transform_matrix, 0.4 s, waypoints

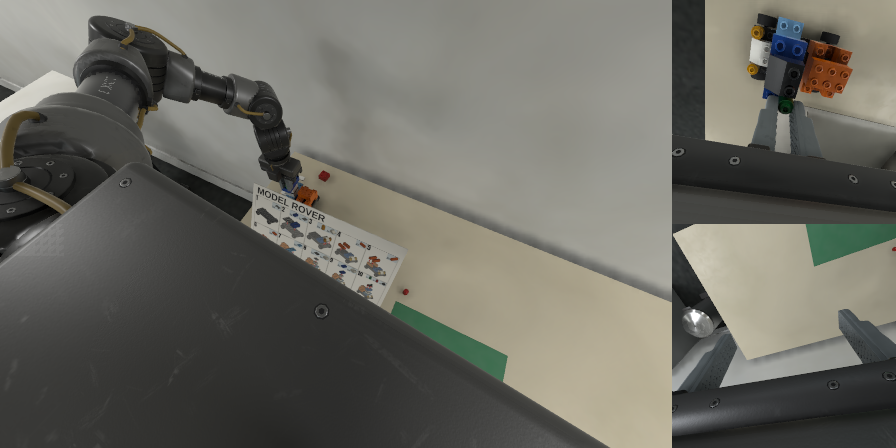R 358 -477 549, 0 0 -100, 0 100 0, 110. L 450 432 143, 2 0 -100, 12 -99 0, 14. Base. Head 32 62. Camera 106 35 830, 40 25 -88, 53 -85 0
right matrix: -1.000 0.001 -0.001 0.358 0.001 1.000 0.002 -0.477 0.001 0.002 -1.000 0.549; gripper: 0.110
left matrix: 0.992 0.121 0.016 0.450 0.121 -0.993 0.000 0.432 0.015 0.002 -1.000 0.143; gripper: 0.014
base: 0.000 0.000 0.000
head: 0.557 1.080

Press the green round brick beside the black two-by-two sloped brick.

right matrix: -1.000 0.000 0.000 0.357 0.000 1.000 0.002 -0.478 0.000 0.002 -1.000 0.549
left matrix: 0.992 0.122 0.015 0.450 0.122 -0.993 -0.001 0.432 0.015 0.003 -1.000 0.147; gripper: 0.000
head: 0.546 1.080
